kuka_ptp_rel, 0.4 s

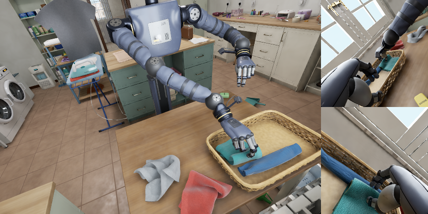R joints 62 -14 -84 20 0 -32 83, 766 55 62, 41 1 -91, 91 4 41, 24, tips 15 28 124, 23 66 125, 7 67 125, -10 41 65, -21 39 59. L joints 4 60 -16 119 62 -33 -4, 508 243 173, 35 -24 -91, -74 52 -42, 30, tips 15 -25 124, 24 -69 125, 7 -69 125, -10 -40 66, -22 -39 59. Torso joints 817. Base. Camera 1017 -300 584, -78 19 -59, 34 93 -15

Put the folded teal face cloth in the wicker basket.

R: PTP_REL {A1 1.21, A2 3.24, A3 0.11, A4 6.98, A5 -2.53, A6 -3.50, A7 1.93}
R: GRIP(45.0)
R: SET_thumb({thumb_x -0.2, thumb_y -10.6, thumb_z 0.1})
R: SET_index({index_x -0.2, index_y 10.3, index_z 0.3})
R: SET_middle({middle_x 0.3, middle_y 9.3, middle_z -0.2})
L: GRIP(29.7)
